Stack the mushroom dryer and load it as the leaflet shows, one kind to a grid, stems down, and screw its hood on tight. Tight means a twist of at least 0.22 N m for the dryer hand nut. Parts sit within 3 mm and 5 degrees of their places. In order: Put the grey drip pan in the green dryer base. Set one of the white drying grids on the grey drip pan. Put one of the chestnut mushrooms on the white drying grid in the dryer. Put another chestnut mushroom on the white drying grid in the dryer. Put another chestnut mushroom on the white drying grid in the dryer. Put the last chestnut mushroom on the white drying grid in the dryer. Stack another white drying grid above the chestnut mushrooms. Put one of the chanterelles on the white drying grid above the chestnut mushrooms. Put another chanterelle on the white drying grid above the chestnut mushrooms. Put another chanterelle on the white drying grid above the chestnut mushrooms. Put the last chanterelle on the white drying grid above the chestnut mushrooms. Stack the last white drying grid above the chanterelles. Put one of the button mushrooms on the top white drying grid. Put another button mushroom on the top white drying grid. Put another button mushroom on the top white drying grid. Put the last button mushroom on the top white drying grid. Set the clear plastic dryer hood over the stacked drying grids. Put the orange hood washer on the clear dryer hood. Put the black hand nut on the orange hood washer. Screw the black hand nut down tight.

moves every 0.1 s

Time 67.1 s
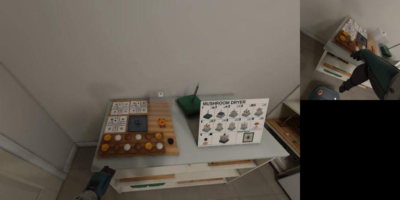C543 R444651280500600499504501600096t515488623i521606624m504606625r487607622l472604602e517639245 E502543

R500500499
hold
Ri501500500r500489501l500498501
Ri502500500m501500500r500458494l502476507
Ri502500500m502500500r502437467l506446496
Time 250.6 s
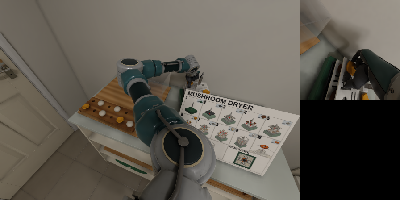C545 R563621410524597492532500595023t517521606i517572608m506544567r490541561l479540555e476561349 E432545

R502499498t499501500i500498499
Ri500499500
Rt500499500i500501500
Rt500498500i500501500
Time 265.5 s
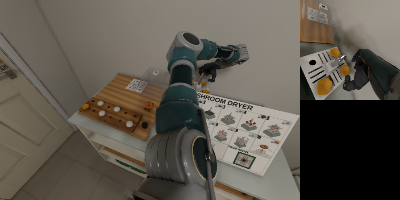C545 R582607407500600501456500590031t516515607i516579608m506544574r490540566l478539560e523541353 E432545

R480448478e474474498
R473452479499499500500
R461465483499496500500
R451480487499494500500
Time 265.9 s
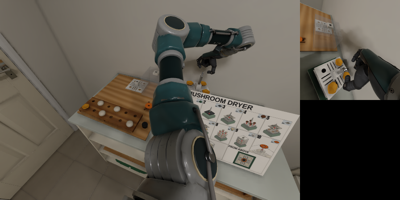C545 R569588399501600501454500589031t516515607i516579608m506544574r490540566l478539560e510530352 E432545

R443494491500492501500
R441502493500492501500
R441506495499492500500
R442508496499492500500
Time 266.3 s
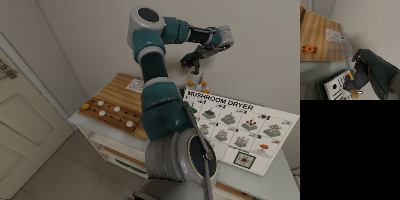C545 R546589397501600500444500583031t516515607i516579608m506544574r490540566l478539560e491525348 E432545

R442510497499492500500
R442510497500493501500e463496485
R443510497500493500500e464497484
R443511497500493500500e466499483
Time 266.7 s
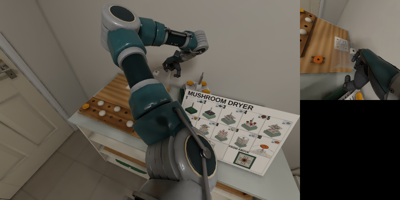C545 R522593396501600500436500577031t516515607i516579608m506544574r490540566l478539560e474523342 E432545

R444512497500493500500
R443512497500493501500
R444512497500493500500
R444513497500493500500
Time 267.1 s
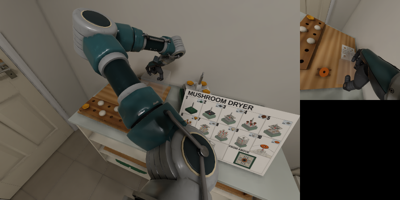C545 R502598396501600500430500571031t516515607i516579608m506544574r490540566l478539560e460524334 E432545

R444513497500493500500e474506481
R444513497500493501500e477507482
R444514497500493501500e477508481
R445515496501493500500e478510481
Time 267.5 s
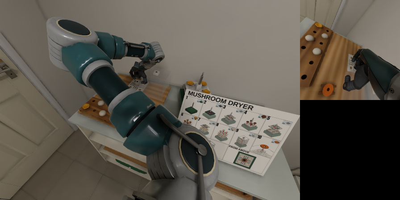C545 R476605395500600500422501563031t516515607i516579608m506544574r490540566l478539560e449527325 E432545

R444515496501494500500e479512481
R444516496500494500500e482512483
R445517496500494500500
R446517496501494500500
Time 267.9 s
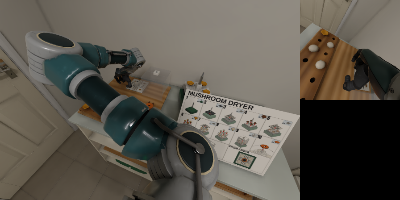C545 R453612394501600500417501556031t516515607i516579608m506544574r490540566l478539560e441532317 E432545

R446518495501494501500
R445519494500494501500e488516488
R446520493500494500500e490516490
R447520492501494500500e490517489
